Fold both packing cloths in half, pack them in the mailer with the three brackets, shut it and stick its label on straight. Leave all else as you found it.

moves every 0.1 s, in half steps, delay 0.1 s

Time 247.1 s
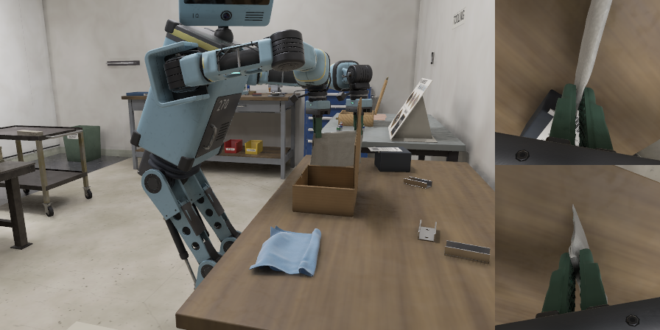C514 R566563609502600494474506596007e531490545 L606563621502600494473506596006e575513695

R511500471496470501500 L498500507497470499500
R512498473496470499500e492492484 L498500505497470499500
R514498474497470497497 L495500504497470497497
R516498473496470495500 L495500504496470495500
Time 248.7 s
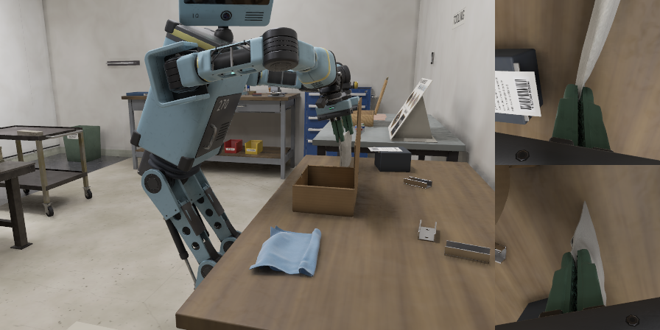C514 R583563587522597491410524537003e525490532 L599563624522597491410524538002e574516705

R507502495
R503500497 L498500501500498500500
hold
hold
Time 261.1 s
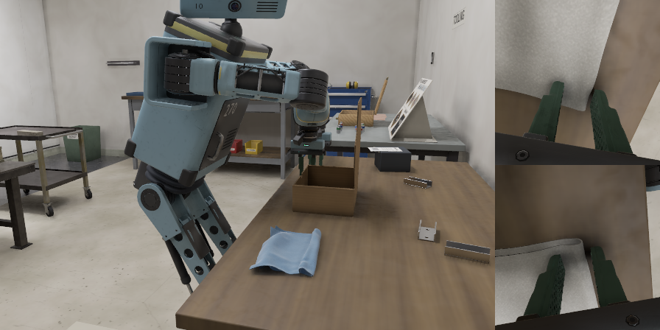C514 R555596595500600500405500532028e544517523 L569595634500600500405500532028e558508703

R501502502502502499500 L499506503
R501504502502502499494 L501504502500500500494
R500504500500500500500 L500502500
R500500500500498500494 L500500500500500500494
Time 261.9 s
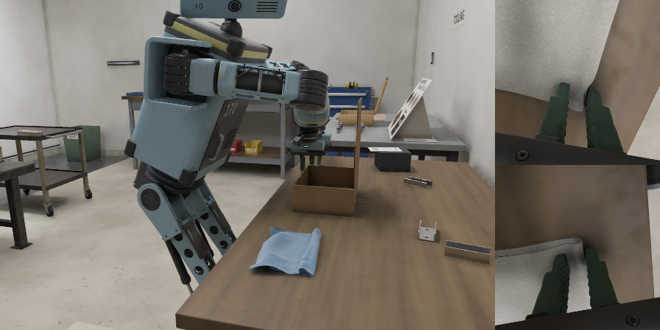C514 R555597595500600500406500533018e544517523 L569597634500600500405500532017e558509703

R500504500 L500504500
R500506500500500500497 L498504501500500500497
hold
R499504498500500500497 L498504501500500500497
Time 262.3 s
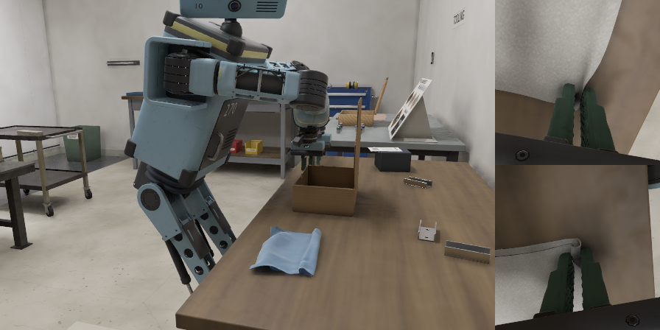C514 R555597595501600500406500533009e544517523 L569597634500600500405500532008e558509703

hold
R501504497498500501497 L499504503501500502497
hold
hold
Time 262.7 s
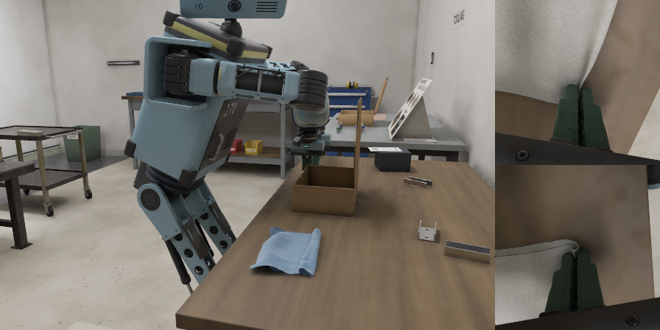C514 R555597595501600500406500533003e544517523 L569597634500600500405500533002e558509703

L501504502500500500504
R499504498
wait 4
R505484496 L503486501
R511462494499500498500 L506464500499498498500
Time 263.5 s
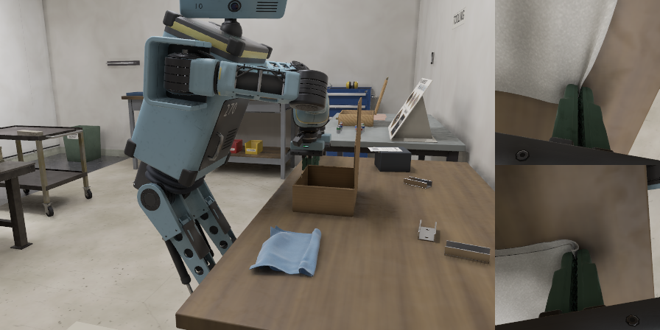C514 R555596595500600500406500533003e544517523 L569597634500600500406500533002e558509703

R516438492499498496500 L513442495498498494500
R518424490498498494500 L518428492500500494500
R521418486498500494500 L521420488500500494500
R520420485496500495500e502446487 L522418484498500494500
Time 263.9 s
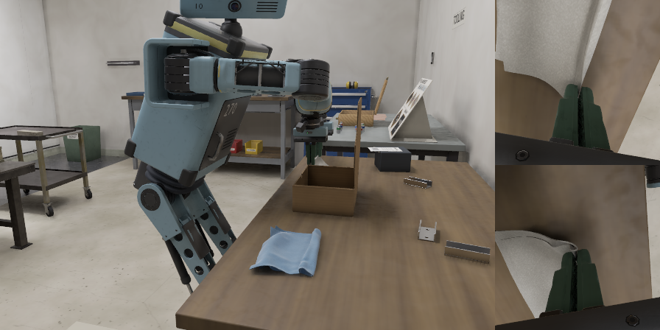C514 R559582593504600499405504532003e544510520 L572583633504600499405504532002e556506705

R521422482495500493500e499444485 L521420482498500494500e503470497
R523422481497500492500e497446484 L520420478497500492500
R521420476497500492500 L520420472499500492500
R517420471497500492500 L517422469499500492500
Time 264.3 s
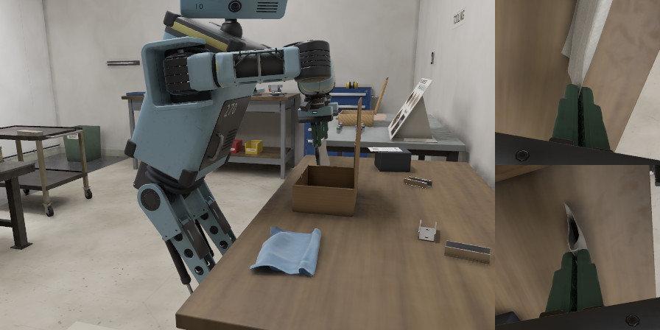C514 R563565589509600497406510532003e544499517 L577565628509599497406510532002e556500705

R512424462497500491500 L515424463497500491500
R508430451497500491500 L512428456497500491500
R504442439496500489500 L507440440496500489500
R503456429496500489500 L502456427496500489500e542460443
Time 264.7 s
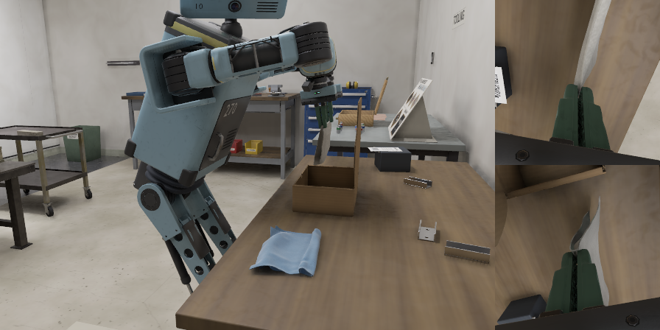C514 R566549580516599495407517531003e542489509 L579549619516599495407517531002e560493700

R498472420496500489500e474470433 L495474419496500489500e545458429
R494484415495500487500 L490484417495500487500
R490492417493502487500 L487490415495500487500
R486496418495502491500 L485496414496500489500
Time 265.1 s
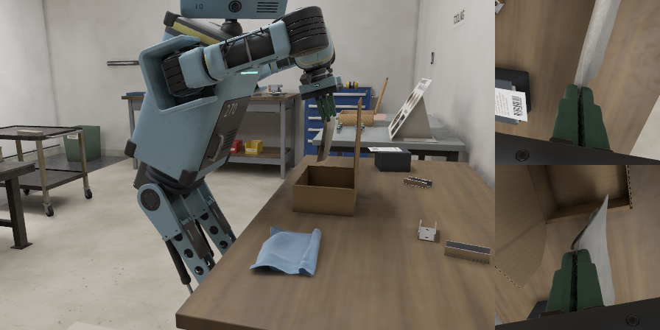C514 R565543563526596492409527531003e536482494 L578544602526596492409527531002e569485685

R486494416497500491497 L487496415496500489500
R487496414496500489500e453492425 L487496415496502489500e528476410
R489498413495500487500e450492429 L491496414493502487500e520476411
R493500413495500485504 L496498415493500486500
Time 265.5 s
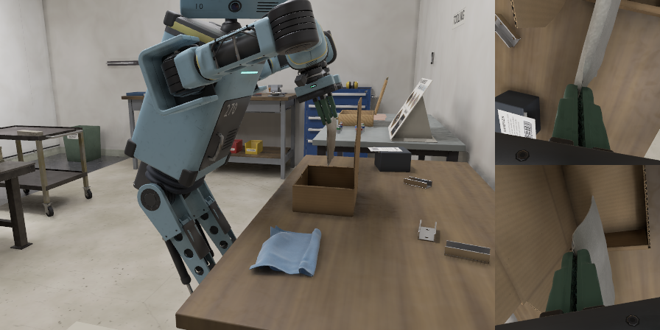C514 R562542544534594489411535530002e528481478 L575543583533594489411535530002e577480665

R502504415494500483500 L504504414493500481500
R511506416491500480500 L510508414493500479500
R515510416493500479500 L515514414493500479500
R517514420493500479500 L517514420493500479500
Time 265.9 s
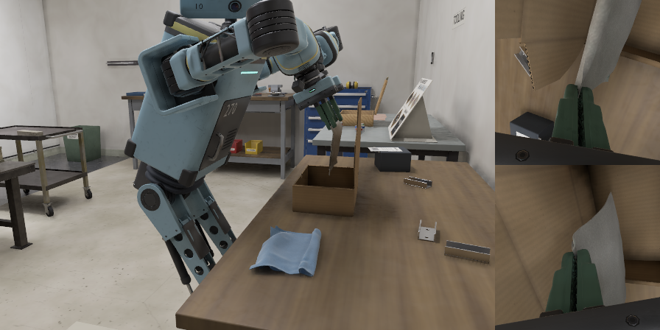C514 R562543526546587484417549528002e516483463 L576544565546588485417548528002e580478645

R514514436494500483500 L514512438494500483500e495504432
R511510458496500489500e471508476 L511510458495500487500
R507504478 L506504481
L502502495
